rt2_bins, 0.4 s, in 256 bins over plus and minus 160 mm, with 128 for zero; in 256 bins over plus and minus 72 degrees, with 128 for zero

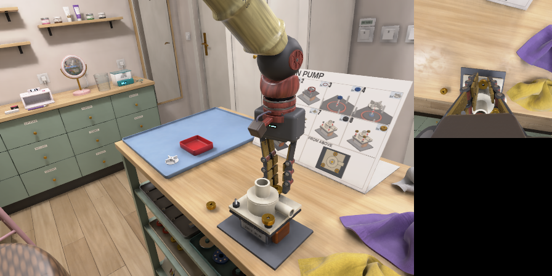R 631 -67 101, 1 0 -100, 17 -99 0, 23. Camera 209 -385 466, 54 73 -42, 77 -63 -11

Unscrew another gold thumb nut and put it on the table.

0 128 126 128 128 128 102 194
